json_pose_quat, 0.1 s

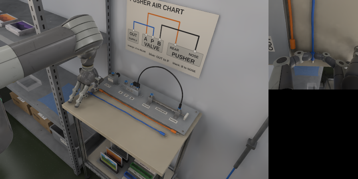R 566 249 2, -3 -1 -100, -95 -30 3, 4, tips 0 -16 156, 30 126 155, 0 11 159, -30 121 160. Camera 207 -579 752, 50 60 -63, 79 -61 5
{"arm": {"position": [0.566, 0.249, 0.002], "rotation": [0.012, 0.805, -0.593, -0.010], "gripper": 0.004, "thumb": [0.000, -0.016, 0.156], "index": [0.030, 0.126, 0.155], "middle": [0.000, 0.011, 0.159], "ring": [-0.030, 0.121, 0.160]}}

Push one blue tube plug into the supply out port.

{"arm": {"position": [0.566, 0.249, 0.009], "gripper": 0.000, "thumb": [0.000, -0.004, 0.149], "middle": [0.000, -0.011, 0.145]}}
